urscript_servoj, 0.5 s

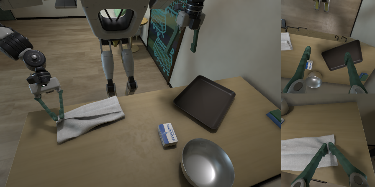R joints 114 67 -110 115 -18 -31 -79, 656 -359 921, 73 19 -65, 26 -97 0, 4. L joints 154 29 -113 105 -78 28 163, 545 220 1110, 0 0 -100, 0 100 0, 124. Torso joints 434. Camera 1045 -147 1429, -64 24 -73, 28 96 7
servoj([1.9815, 1.1727, -1.9264, 2.0052, -0.3147, -0.5456, -1.3765]) # right
rq_move(247) # right
servoj([2.6926, 0.5003, -1.9658, 1.8246, -1.3588, 0.4951, 2.8412]) # left
rq_move(0) # left
set_torso([0.434])

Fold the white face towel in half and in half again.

servoj([1.9463, 1.1672, -1.9774, 1.9836, -0.2130, -0.5464, -1.4310]) # right
rq_move(255) # right
servoj([2.6915, 0.4996, -1.9664, 1.8244, -1.3586, 0.4943, 2.8414]) # left
